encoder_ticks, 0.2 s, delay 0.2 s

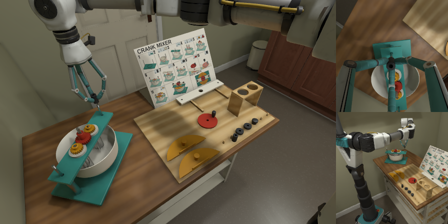R joints 87 28 -82 54 -97 94 48, 685 -174 230, 0 0 -100, -92 38 0, 14, tips 0 -15 199, 11 6 199, -11 6 199. Torso joints 492. Base. Camera 216 132 616, 35 -62 -70, -89 -45 -5
3035,2367,1118,2668,946,3113,2597,14,0,-15,199,11,6,199,-11,6,199,492,0,0,2048

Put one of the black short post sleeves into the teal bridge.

3027,2366,1116,2666,943,3103,2597,0,0,-5,195,0,-2,194,0,-4,194,492,0,0,2048
